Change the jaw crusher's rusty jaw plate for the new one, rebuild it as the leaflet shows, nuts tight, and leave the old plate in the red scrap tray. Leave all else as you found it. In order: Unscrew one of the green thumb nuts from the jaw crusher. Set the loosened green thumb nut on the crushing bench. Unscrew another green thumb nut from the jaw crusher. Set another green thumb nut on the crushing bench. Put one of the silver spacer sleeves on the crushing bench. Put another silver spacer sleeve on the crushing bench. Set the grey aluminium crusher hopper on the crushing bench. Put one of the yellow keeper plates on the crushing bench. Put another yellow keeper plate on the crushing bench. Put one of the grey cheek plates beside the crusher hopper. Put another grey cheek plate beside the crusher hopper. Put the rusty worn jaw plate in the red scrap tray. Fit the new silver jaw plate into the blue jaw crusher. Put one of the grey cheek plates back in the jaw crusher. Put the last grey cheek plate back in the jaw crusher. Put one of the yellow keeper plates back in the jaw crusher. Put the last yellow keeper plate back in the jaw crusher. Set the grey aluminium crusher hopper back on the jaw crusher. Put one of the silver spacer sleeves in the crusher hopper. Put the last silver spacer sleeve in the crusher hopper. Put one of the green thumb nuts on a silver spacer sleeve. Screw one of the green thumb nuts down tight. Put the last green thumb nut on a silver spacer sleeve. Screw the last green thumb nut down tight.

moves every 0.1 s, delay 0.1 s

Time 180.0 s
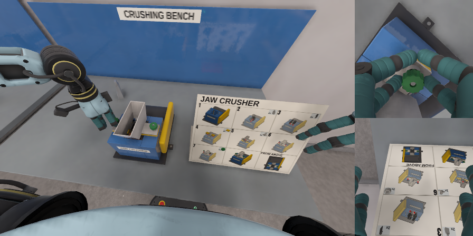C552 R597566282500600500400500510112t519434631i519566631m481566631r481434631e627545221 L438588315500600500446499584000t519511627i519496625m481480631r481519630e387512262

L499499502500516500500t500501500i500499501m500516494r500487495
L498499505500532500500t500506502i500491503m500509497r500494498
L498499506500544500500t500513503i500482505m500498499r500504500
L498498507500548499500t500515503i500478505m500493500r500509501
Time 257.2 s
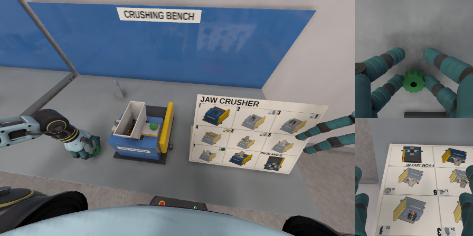C552 R597566282500600500400500510112t519434631i519566631m481566631r481434631e627545220 L403628305500600500514500599019t519518631i519483631m481481631r481519631e375533247

L500503499
L500503499m500525489r500474489
L500503499
L500502499r500474488
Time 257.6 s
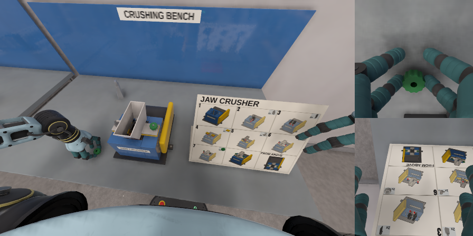C552 R597566282500600500400500510112t519434631i519566631m481566631r481434631e627545220 L403630305500600500514500599019t519518631i519483631m481481631r481519631e375534247

L499502499
L499502499
L500500499m500526488r500473488
hold
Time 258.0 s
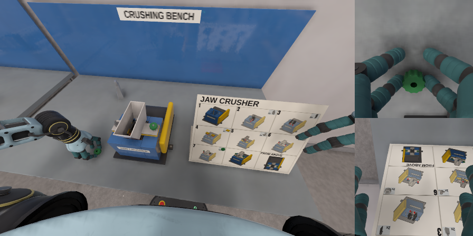C552 R597566282500600500400500510112t519434631i519566631m481566631r481434631e627545221 L403630305500600500514500599019t519518631i519483631m481481631r481519631e374534248

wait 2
Lr500473487
Lm500527488r500472487
Lt500502500i500497500m500525488r500474488
L499499499t500512500i500487500m500514492r500485491
Lt500512500m500512492r500487492
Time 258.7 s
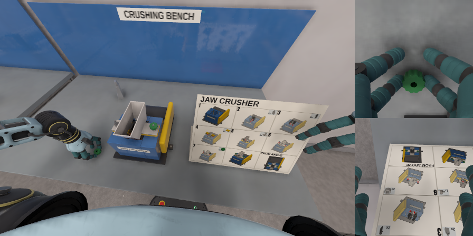C552 R597566282500600500400500510112t519434631i519566631m481566631r481434631e627545220 L403630305500600500514500599026t519521631i519479631m481481631r481519631e375534247

Lm500510493r500489493
L499498500m500509495r500491495
Lm500507496r500493496
Lm500506497r500495497
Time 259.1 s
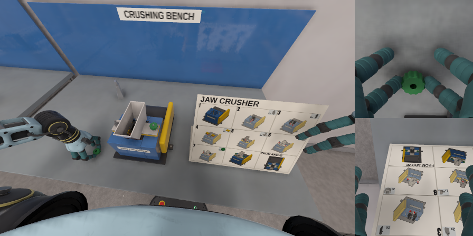C552 R597566282500600500400500510112t519434631i519566631m481566631r481434631e627545220 L403630305500600500514500599044t519530631i519470631m481480628r481519628e375534247

Lm500504498r500497498
Lm500502500r500498500
Lm500500501r500500501
Lm500499501r500501501
Lm500498501r500503501
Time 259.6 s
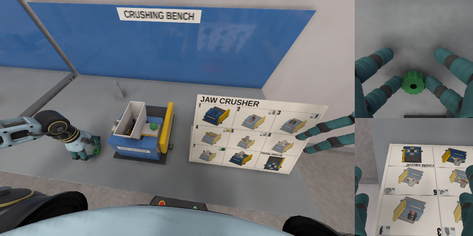C552 R597566282500600500400500510112t519434631i519566631m481566631r481434631e627545220 L403629306500600500514500599044t519530631i519470631m481478629r481521629e375534247

Lm500496502r500504502
L500497499m500494502r500507502
L500490499m500493502r500507502
L500480498
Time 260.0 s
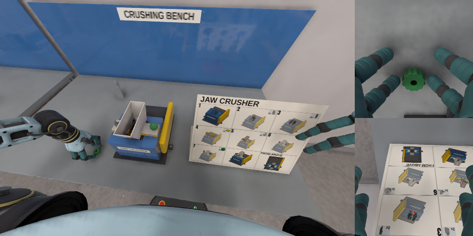C552 R597566282500600500400500510112t519434631i519566631m481566631r481434631e627545220 L403628306500600500514500599045t519530631i519470631m481473631r481527631e375533247

L501468498
L501458498m500498500
L500450498
L501447498
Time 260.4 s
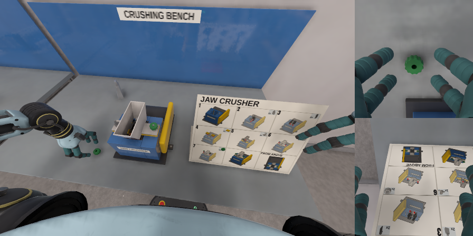C552 R597566282500600500400500510112t519434631i519566631m481566631r481434631e627545220 L403616305500600501514499599045t519530631i519470631m481470631r481529631e377526242

L504445500
L509446502
L516448504
L523451506
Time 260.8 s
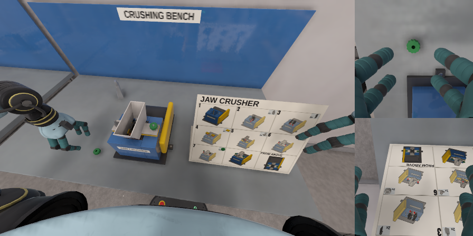C552 R597566282500600500400500510112t519434631i519566631m481566631r481434631e627545221 L405598306500600501514499599045t519530631i519470631m481470631r481529631e379522237

L528453508
L532454508
L535457509
L539461508
